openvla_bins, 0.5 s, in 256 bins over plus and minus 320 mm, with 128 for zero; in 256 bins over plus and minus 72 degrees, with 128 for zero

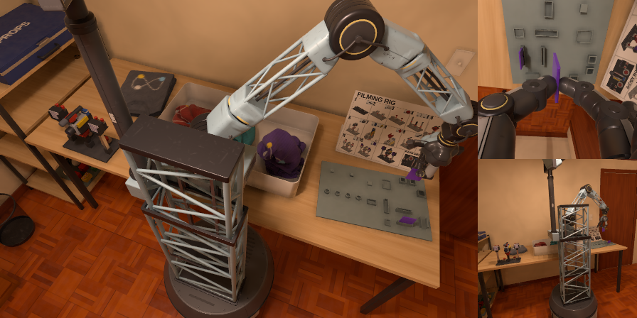R 653 37 1116, 3 54 84, 24 -82 52, 0, tips 0 -12 175, 30 99 175, 0 10 178, -30 99 175. Base. Camera 1181, 0 -61 -79

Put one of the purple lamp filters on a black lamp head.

69 83 148 128 129 130 0 128 128 128 128 128 128 128 128 128 128 128 128 128 128 128
